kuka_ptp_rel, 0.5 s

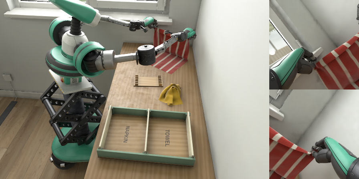R joints 112 37 -107 60 80 -13 23, 819 -217 202, 56 16 -81, 78 22 58, 0, tips 16 53 120, 24 58 126, 3 52 124, -12 50 122, -27 53 110. L joints 101 27 -92 90 10 -68 88, 727 53 204, 68 6 -73, -73 -6 -68, 0, tips 12 -53 119, 24 -54 125, 3 -60 126, -13 -52 122, -28 -53 109. Torso joints 179. Base. Camera -324 -1186 975, 43 62 -66, 82 -57 0

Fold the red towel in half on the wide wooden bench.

R: PTP_REL {A1 -0.01, A2 1.34, A3 -0.12, A4 2.07, A5 -3.87, A6 0.13, A7 3.69}
L: PTP_REL {A1 -0.38, A2 0.15, A3 -0.10, A4 0.78, A5 -0.49, A6 -0.59, A7 0.40}
